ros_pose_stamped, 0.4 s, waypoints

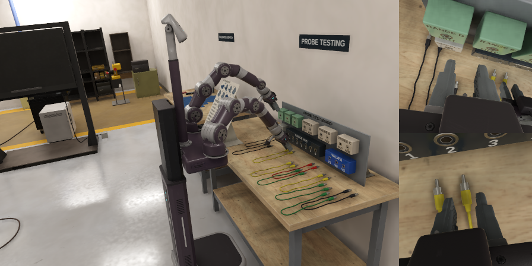R 626 27 47, 54 2 -84, 4 -100 0, 28. L 636 191 269, 54 4 -84, 8 -100 0, 27. Base. Camera -366 -1482 867, 25 90 -35, 95 -30 -10
right_pose: {position: {x: 0.6258, y: 0.0270, z: 0.0473}, orientation: {x: -0.959, y: -0.018, z: -0.284, w: 0.003}}
right_gripper: {position: 0.0276}
left_pose: {position: {x: 0.6357, y: 0.1908, z: 0.2693}, orientation: {x: -0.958, y: -0.041, z: -0.284, w: 0.011}}
left_gripper: {position: 0.0270}
base: {forward: 0.0000, left: 0.0000, turn_left: 0.000}

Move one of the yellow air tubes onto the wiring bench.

right_pose: {position: {x: 0.6409, y: 0.0274, z: 0.0219}, orientation: {x: -0.958, y: -0.017, z: -0.285, w: 0.003}}
left_pose: {position: {x: 0.6357, y: 0.1907, z: 0.2693}, orientation: {x: -0.958, y: -0.041, z: -0.284, w: 0.012}}
